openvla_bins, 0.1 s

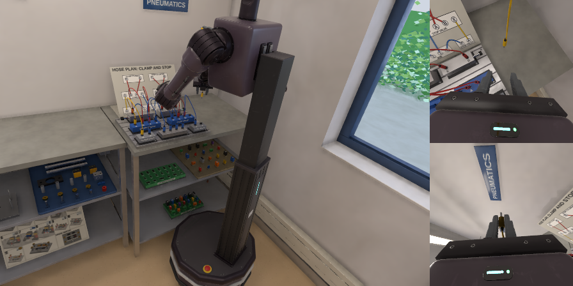R -61 -660 1575, -91 -39 13, -24 75 61, 13. L -74 -295 1573, -12 41 90, 99 10 9, 40. Base. Camera 1612, 14 -85 -51

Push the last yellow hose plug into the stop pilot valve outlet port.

128 128 128 128 128 128 1 128 128 128 128 128 128 94 128 128 128
